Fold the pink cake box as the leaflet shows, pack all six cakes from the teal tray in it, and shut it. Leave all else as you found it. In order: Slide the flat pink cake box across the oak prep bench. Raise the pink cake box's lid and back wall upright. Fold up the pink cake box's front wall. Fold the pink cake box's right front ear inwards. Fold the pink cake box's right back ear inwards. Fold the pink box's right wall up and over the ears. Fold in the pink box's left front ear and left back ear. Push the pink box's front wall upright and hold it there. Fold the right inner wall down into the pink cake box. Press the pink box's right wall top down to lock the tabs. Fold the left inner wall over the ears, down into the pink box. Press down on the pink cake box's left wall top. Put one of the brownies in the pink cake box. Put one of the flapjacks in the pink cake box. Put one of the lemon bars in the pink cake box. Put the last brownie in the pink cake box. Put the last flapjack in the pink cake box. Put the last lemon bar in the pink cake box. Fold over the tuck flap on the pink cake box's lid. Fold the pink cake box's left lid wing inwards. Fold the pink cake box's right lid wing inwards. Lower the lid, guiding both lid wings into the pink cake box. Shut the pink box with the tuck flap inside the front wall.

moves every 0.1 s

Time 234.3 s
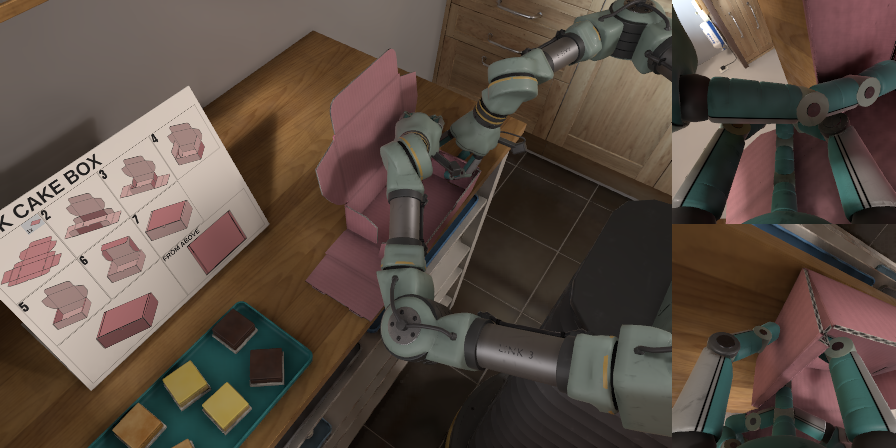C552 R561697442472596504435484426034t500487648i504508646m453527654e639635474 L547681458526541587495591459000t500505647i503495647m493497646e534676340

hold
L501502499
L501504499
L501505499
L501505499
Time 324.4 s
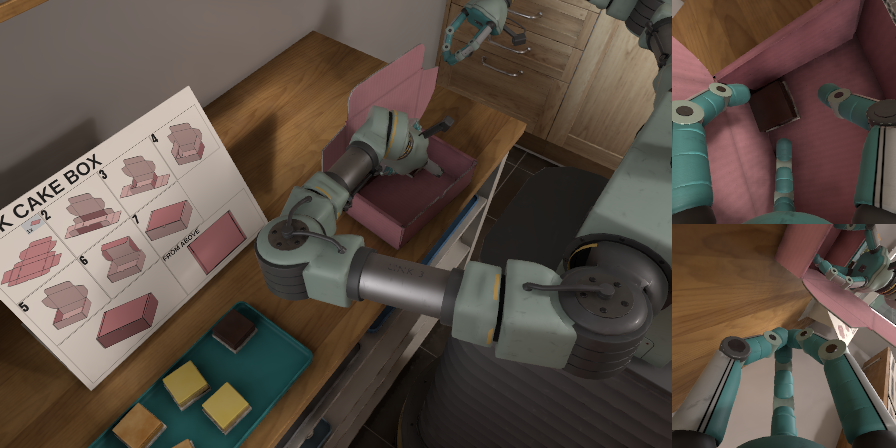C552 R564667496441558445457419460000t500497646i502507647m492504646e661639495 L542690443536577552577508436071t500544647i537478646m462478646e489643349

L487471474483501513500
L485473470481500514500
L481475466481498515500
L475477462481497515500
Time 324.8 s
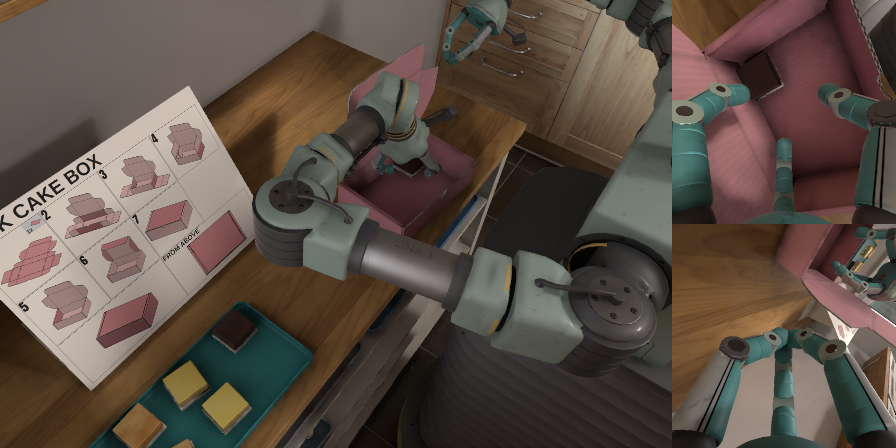C552 R564668496441558445457419460000t500497646i502507647m492504646e661639495 L537682434523590536576506435071t500544647i537478646m462478646e489626351

L470479459482496515500
L467483455483494514500
L468488452484492512500
L470493448487489510500
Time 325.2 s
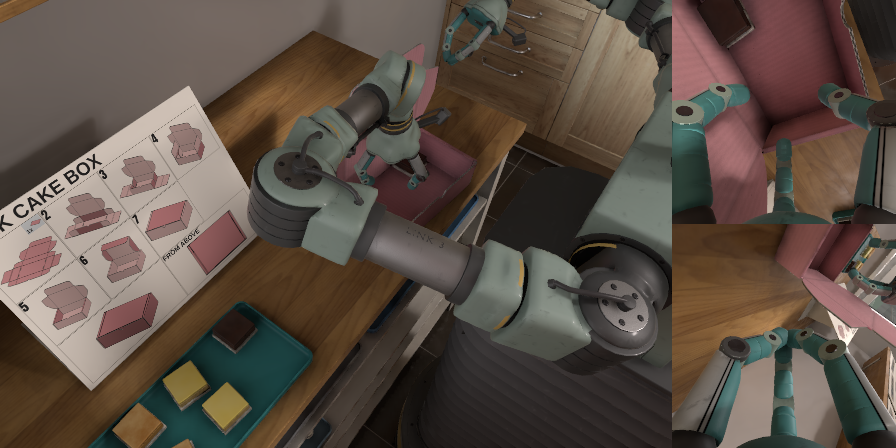C552 R564667496441558445457419460000t500497646i502507647m492504646e661639495 L527677420507598518578506438071t500544647i537478646m462478646e490612346

L472497444490486507500
L473499440492484506500
L473500438493483505500
L473499438493483504500
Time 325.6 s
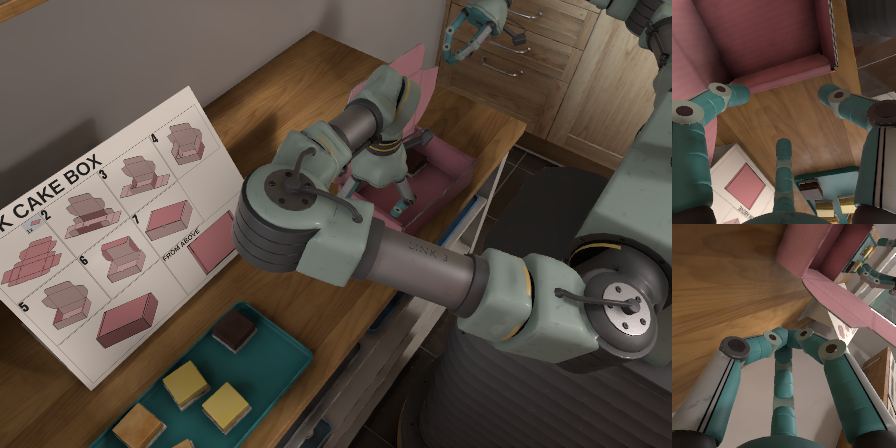C552 R564667496441558445457419460000t500497646i502507647m492504646e661639495 L518677401498600509587506451071t500544647i537478646m462478646e488607333

L473498440494483504500
L472497442496483503500
L471497443497483502500
L470499443499483500500
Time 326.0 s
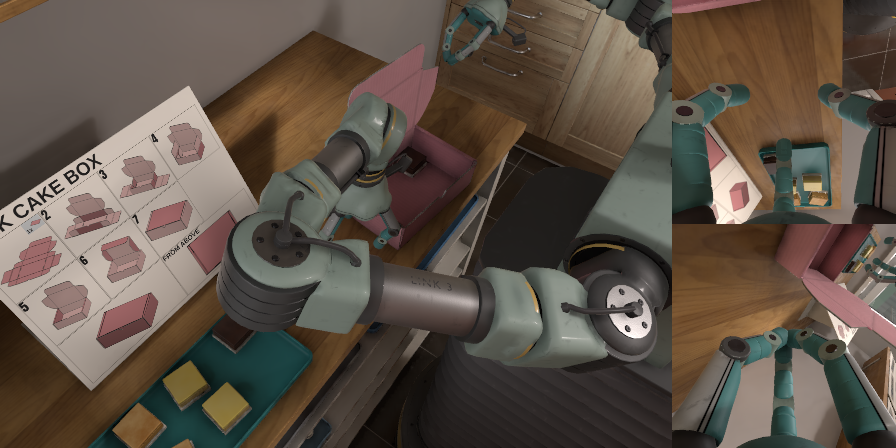C552 R564667496441558445457419460000t500497646i502507647m492504646e661639495 L509676382493600503595507468071t500544647i537478646m462478646e488606315

L469500442499482500500
L468502442500482500500
L467503442500482500500
L466504442500483500500
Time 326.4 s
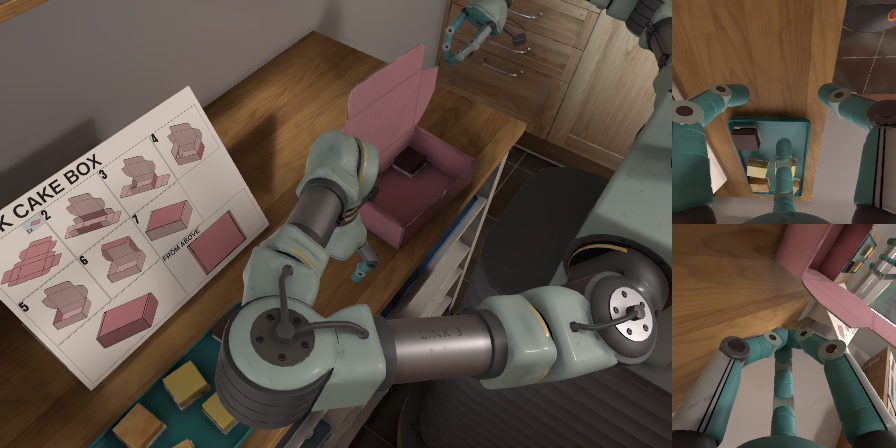C552 R564667496441558445457419460000t500497646i502507647m492504646e661639495 L498677364493600502599507488071t500544647i537478646m462478646e490610294

L465504442499483500500
L467504443499483500500
L469505445499482500500
L469506447499482500500
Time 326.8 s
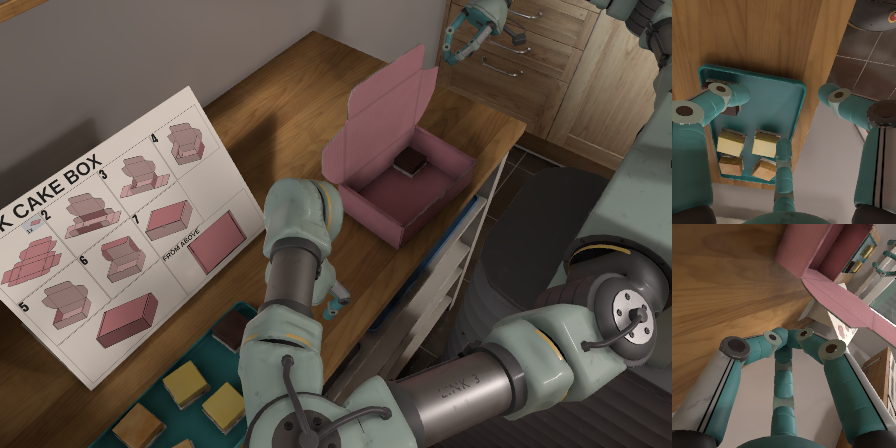C552 R564667496441558445457419460000t500497646i502507647m492504646e661639495 L489678348494600500600506504071t500544647i537478646m462478646e497616275

L467507449500482501500
L466507451500483501500
L466507454500483501500
L466506457499485500500
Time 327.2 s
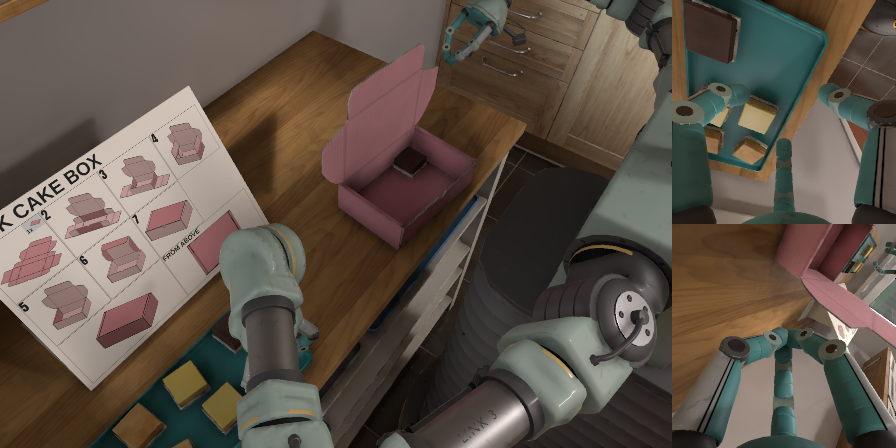C552 R564667496441559445457419460000t500497646i502507647m492504646e661639495 L477681330494600499596506526071t500544647i537478646m462478646e504623263

L465504459499487500500e510507486
L463502459499490500500
L461501459500491501500
L461505459500492501500
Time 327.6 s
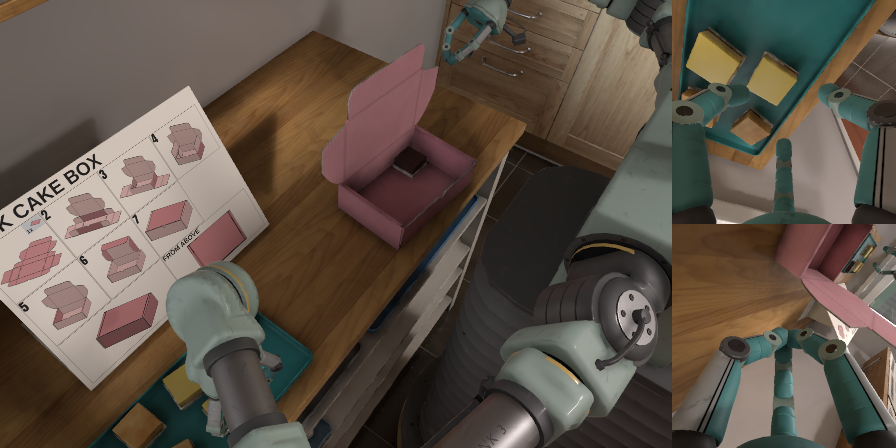C552 R564667496441559445457419460000t500497646i502507647m492504646e661639495 L465682317494600498592506538071t500544647i537478646m462478646e507625259

L463508460500492501500
L467509466499493501500
L472509472499493500500
L480510480499494500500
